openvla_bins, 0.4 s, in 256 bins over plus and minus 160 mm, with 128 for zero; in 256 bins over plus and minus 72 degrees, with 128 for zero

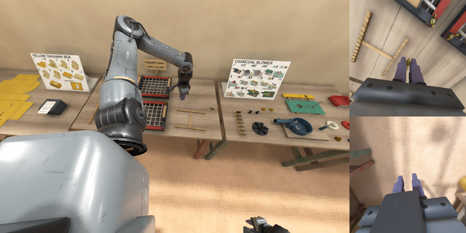R 404 581 620, 0 53 85, 9 84 -53, 24. L 54 -138 853, -1 52 85, -28 -82 50, 13. Base. Head 85 58. Camera 1605, 0 -53 -85

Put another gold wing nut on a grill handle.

128 128 128 128 128 128 65 43 159 109 128 104 90 0 128 128 128 128 128
